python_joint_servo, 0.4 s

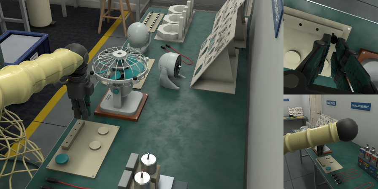R joints 112 42 67 129 97 74 -90, 548 -91 70, 0 0 -100, 12 99 0, 13. Torso joints 531. Base. Camera 913 -1041 844, -13 81 -57, 99 15 -1
arm.servo_j([1.953, 0.733, 1.164, 2.258, 1.701, 1.283, -1.572])
arm.gripper.move(0.013)
torso.move(0.531)
base.move(0.000, 0.000, 0.000)

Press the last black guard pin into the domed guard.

arm.servo_j([1.969, 0.733, 1.176, 2.257, 1.726, 1.295, -1.576])
arm.gripper.move(0.007)
